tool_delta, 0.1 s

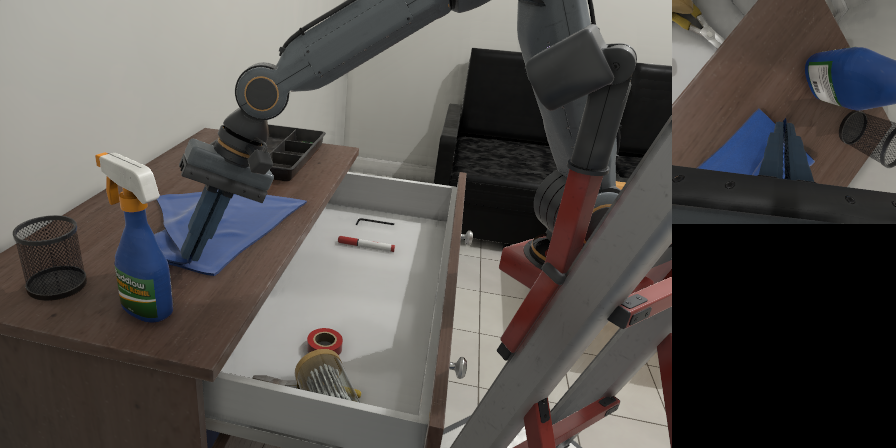R -204 436 742, -40 90 -14, -85 -43 -30, 4. Camera 628, 2 45 89, 100 -5 0

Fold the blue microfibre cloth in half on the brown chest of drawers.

R504494506500500498518
